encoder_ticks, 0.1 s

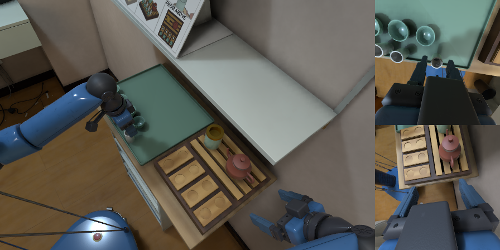R joints 12 38 58 40 -108 -102, 619 -187 164, -10 64 -76, 99 16 0, 94. L joints 6 -13 121 0 -98 3, 388 250 82, 18 3 -98, 16 -99 0, 45. Torso joints 785. Base. Camera 326 -233 778, 29 48 -83, 89 -45 5
2179,2482,2710,2499,820,889,94,2117,1904,3425,2043,933,2082,45,785,0,0,2048

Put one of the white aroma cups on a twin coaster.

2179,2481,2711,2499,820,889,94,2118,1897,3414,2041,951,2082,45,785,0,0,2048
